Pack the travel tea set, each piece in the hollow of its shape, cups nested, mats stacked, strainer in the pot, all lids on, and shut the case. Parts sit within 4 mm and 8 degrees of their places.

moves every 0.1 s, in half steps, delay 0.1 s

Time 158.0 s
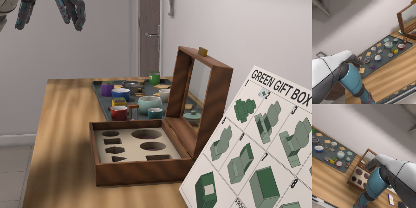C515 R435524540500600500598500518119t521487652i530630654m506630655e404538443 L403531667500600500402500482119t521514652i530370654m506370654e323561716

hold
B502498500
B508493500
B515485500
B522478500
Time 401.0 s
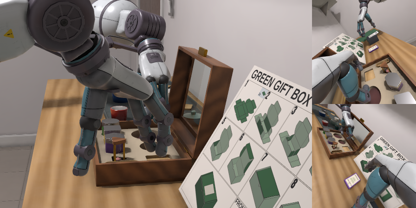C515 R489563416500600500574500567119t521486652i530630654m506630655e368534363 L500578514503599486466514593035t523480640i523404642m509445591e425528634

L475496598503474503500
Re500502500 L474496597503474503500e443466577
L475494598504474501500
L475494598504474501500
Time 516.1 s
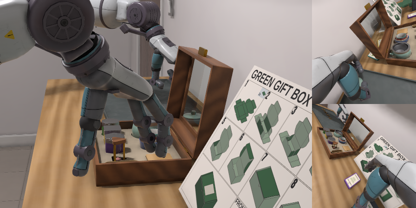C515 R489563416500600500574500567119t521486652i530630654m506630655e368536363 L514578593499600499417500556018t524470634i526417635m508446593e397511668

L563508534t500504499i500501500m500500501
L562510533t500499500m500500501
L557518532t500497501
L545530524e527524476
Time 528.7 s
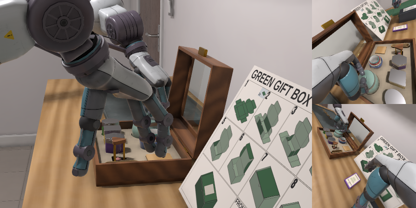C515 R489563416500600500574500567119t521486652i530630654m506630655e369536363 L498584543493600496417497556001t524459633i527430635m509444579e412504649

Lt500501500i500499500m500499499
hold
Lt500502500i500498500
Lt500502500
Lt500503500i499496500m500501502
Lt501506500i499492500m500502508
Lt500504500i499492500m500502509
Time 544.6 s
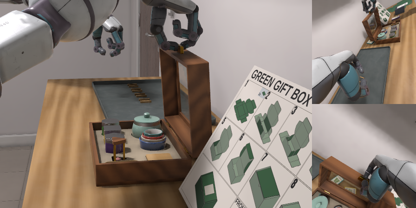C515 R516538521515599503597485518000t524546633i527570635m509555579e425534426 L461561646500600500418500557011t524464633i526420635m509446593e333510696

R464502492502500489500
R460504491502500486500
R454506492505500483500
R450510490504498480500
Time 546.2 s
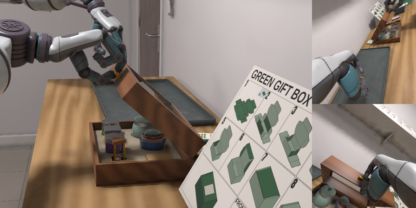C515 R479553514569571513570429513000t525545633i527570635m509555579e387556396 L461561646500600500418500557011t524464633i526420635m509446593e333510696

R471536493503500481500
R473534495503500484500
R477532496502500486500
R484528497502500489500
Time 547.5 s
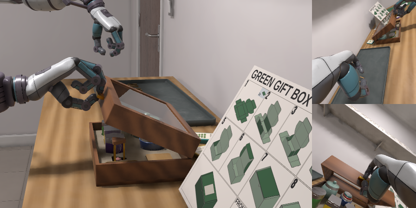C515 R470564513583554516553416510000t524545634i527570635m509555579e370565393 L461561646500600500418500557011t524464633i526420635m509446593e333510696

R497506500500500497500e498500499
R496510499500500497500
R496510499501500496500
R494512500501500496500
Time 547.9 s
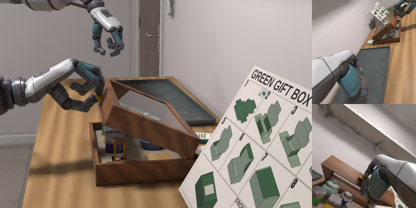C515 R469565512584552516551415510000t524545633i527570635m509555579e369565392 L461561646500600500418500557011t524464633i526420635m509446593e333510696

R496512499501500496500
R496512499501500496500t500505497i501497499m500501500
R497512500501500496500
R497512500501500496500
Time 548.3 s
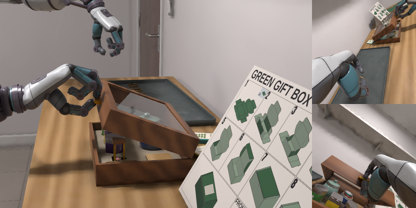C515 R468567512586549517548413509000t524545633i527570635m509555579e366567392 L461561646500600500418500557011t524464633i526420635m509446593e333510696

R496512499501500496500
R496512499501500496500
R496512499500500494500
R496512499501500496500
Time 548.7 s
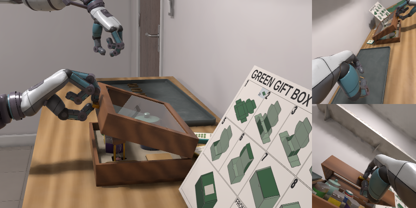C515 R467570512587545517545411509000t524545633i528570636m509556579e364569393 L461561646500600500418500557011t524464633i526420635m509446593e333510696

R497512500501502496500
R497512500501502496500e499504502
R497512500501500496500
R497512500501500496500
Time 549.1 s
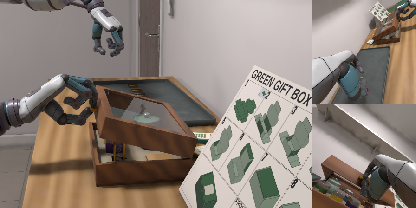C515 R466572512589542517541409508000t524545633i528570636m509556579e363570393 L460561646500600500418500557011t524464633i526420635m509446593e333510696

R497512500501500496500
R497512500501500496500
R497512500500500494500
R497512500501500496500
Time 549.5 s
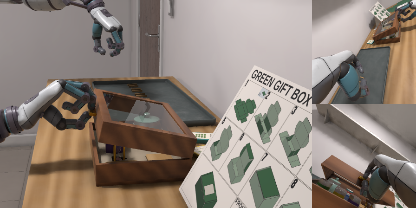C515 R465574512591538517538408507000t524545633i528570636m509556579e361571394 L461561646500600500418500557011t524464633i526420635m509446593e333510696

R498512499501500496500
R498512499501500496500
R498512499501500496500
R498512499501500496500
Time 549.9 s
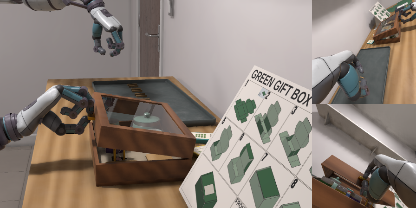C515 R465577512592534518534406506000t524545633i528570636m509556579e360572394 L460561646500600500418500557011t524464633i526420635m509446593e333510696

R498514499501500496500
R499514502501500496500
R500512500501500496500
R500512500500500497500
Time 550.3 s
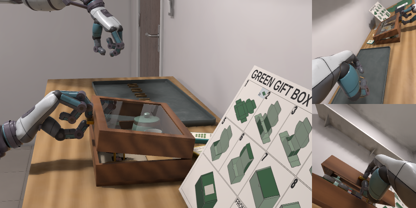C515 R464579512593531518530405505000t524545633i528570636m509556579e358574395 L461561646500600500418500557011t524464633i526420635m509446593e333510696

R500512500500500497500
R500510500501500496500
R500510500501500496500
R500510500500500497500
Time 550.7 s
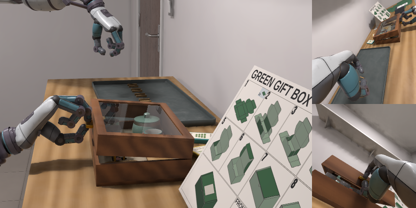C515 R464582511594527518527404505000t524545633i528570636m509556579e358575396 L461561646500600500418500557011t524464633i526420635m509446593e333510696

R502508501500500497500
R503506500
R503506500501502498500
R500508500500502497500
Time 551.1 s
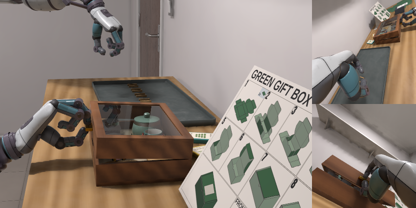C515 R463583511595525519525403505000t524545633i528570636m509556579e357576397 L460561646500600500418500557011t524464633i526420635m509446593e333510696

R501508498500500497500
R503506500
R503506500501500498500
R501506498
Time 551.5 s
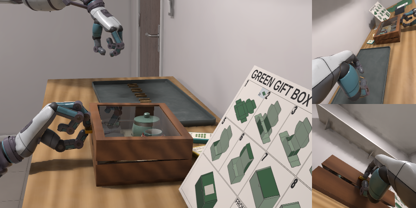C515 R463585511596523518522403505000t524545633i528570636m509556579e357577398 L461561646500600500418500557011t524464633i526420635m509446593e333510696

R503506500501500498500
R503506500
R501506498498500499500
R501504498
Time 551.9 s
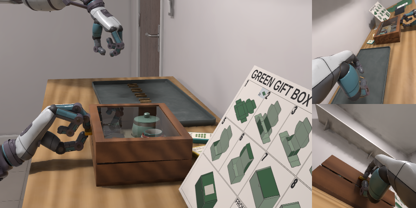C515 R463586511596521519521402504000t524545633i528570636m509556579e357577398 L461561646500600500418500557011t524464633i526420635m509446593e333510696

R503504500500500500500
hold
R503502500
R503504500
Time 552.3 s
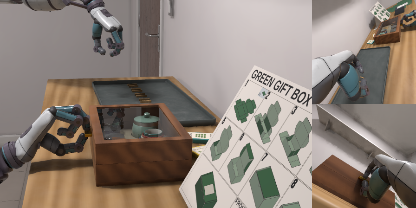C515 R463587511596520519520402504000t524545633i528570636m509556579e357578398 L460561646500600500418500557011t524464633i526420635m509446593e333510696

hold
R503506500
hold
R500500500500500500500
R503500500
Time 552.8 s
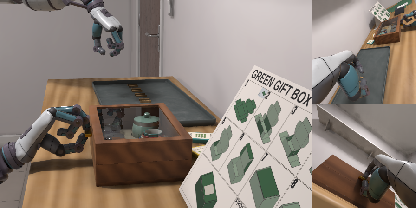C515 R463587511596520519520402504000t524546633i528571636m509556579e357578399 L460561646500600500418500557011t524464633i526420635m509446593e333510696

hold
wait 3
R503500500t501504498 Lt500501500i500498500
R503498500t501502500i500499500 Lt500502500
Rt500499500i500501500 Lt500505500i499495500
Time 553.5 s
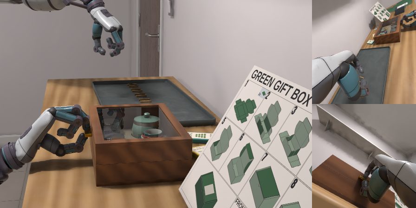C515 R463587511596520519520402504000t524545632i528571636m509556579e357578398 L461561646500600500418500557012t524464633i526419635m509446593e333510696

R500496500 Lt500502500i499499500
R496496499 Lt500504500i499497500
R491496498i500501500 Lt500502500
R484496497t500498500i500503500 Lt500505500i499495499
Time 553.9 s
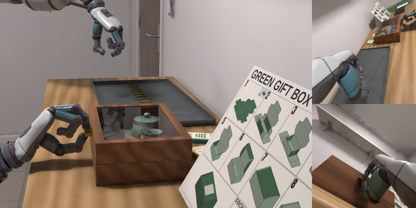C515 R462586511596520519520402504000t524543633i528572636m509556579e356577398 L461561646500600500418500557018t524468633i525415636m509446593e333510696

R480496496t500499499i500502500 Lt500501500i500499499
R478494494500500503500t500496500i499505500m500499503 Lt500504500i499497500
R478488491t500498500i499501499m500498508 Lt501502500i500498500
R474480488499500504500t500495501i499504500m500498509 Lt500505501i499495501
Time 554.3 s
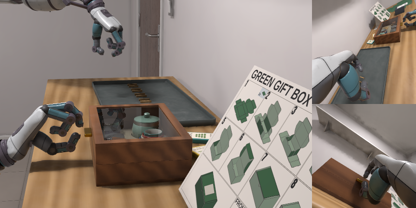C515 R458585510596521519521402504004t524541633i527576636m509555581e354576396 L461561646500600500418500557023t524472633i525412635m509446593e333510696

R469474484498500506500t500498501i499501500m500499509 Lt500501500i500499500
R477468477499502507500t500495501i499504500m500500506 Lt499504502i499496502
R487464472499502510500t500499500i500501500 Lt500501500i500499500
R492462469499500510500t500496500i499504500m500501502 Lt499505505i499496504
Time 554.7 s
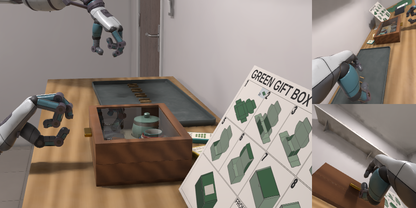C515 R453579506595526518526404505009t524537634i526579636m509554591e351572391 L460561646500600500418500557029t524476634i524408636m509446593e333510696

R495458469498500509500t500499500i500501500e506450460 Lt500503503
R499458467498500509500t500495500i499504500 Lt499506508i499497507
R499458467496500510500t500498500i500501500 Lt497506511i498495510
R499458467498502511500t500495500i499504500 Lt498507513i499494513
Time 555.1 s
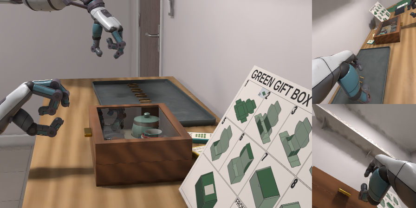C515 R452571499592534518533406506014t524534633i526582636m509555592e352561382 L461561646500600500418500557036t523481641i523403643m509446593e333510696

R498458466499502510500t501498500i500502500 Lt500508510i499489510
R497458468498500509500t500496500i499505500 Lt502509505
R498458469496500510500t500499500i500501500 Lt503510502i500489501
R498464472499502510500t500496500i500504499 Lt503512500i500489500
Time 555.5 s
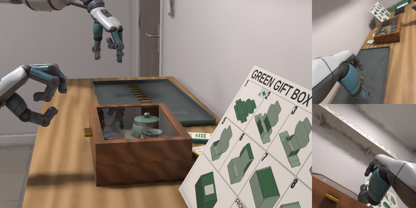C515 R451562492590541517540409508020t524530633i525586636m509555592e352548374 L461561646500600500418500557053t523492653i522391655m509446593e333510696

R500468476499502507500t500498500i500501499 Lt502513500i500488500
R499476483498500506500t500495500i499505500 Lt497513499i500489499
R501482487499500504500t499493505i498507503 Lt496512498i500490498
R498492493t497491510i498509508
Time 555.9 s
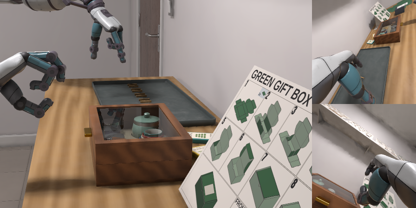C515 R451556487587547516546411508026t524526634i525590635m509555592e353536368 L461561646500600500418500557077t523508653i521376654m509446593e333510696

Rt497490515i498506512 Lt499504499
R500500500t499491514i498509515
Rt502489509
Rt502490504i500510505
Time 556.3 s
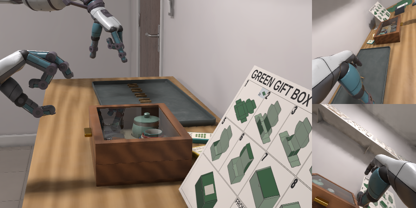C515 R450555486587547516546412508045t521513651i522603652m509555592e353534368 L461561646500600500418500557085t521514652i521371653m509446593e333510696

Rt501490501i500511501
Rt500490500i500513500
Rt500488500i500511500
Rt498488500i500508501
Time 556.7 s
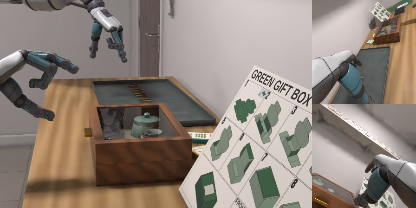C515 R450555486587547516546412508065t523500653i521617654m509555592e353534368 L461561646500600500418500557085t521514652i521371653m509446593e333510696

Rt498488499i500508500
Ri500508498
Rt500497499
hold
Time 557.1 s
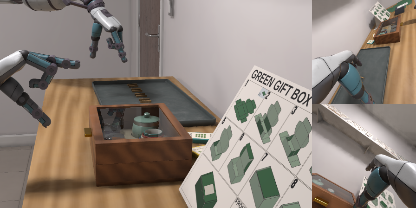C515 R451555486587547516546412508084t521486652i521626654m509555592e353535368 L461561646500600500418500557085t521514652i521371653m509446593e333510696

hold
hold
hold
hold
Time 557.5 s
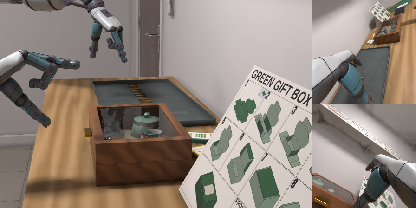C515 R450555486587547516546412508083t521486652i521626654m509555592e353535368 L461561646500600500418500557085t521514652i521371653m509446593e333510696

hold
hold
hold
hold
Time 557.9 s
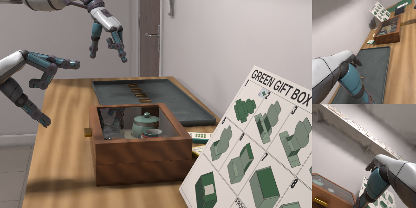C515 R450555486587547516546412508083t521486652i521626654m509555592e353535368 L461561646500600500418500557085t521514652i521371653m509446593e333510696

hold
hold
hold
hold
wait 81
done
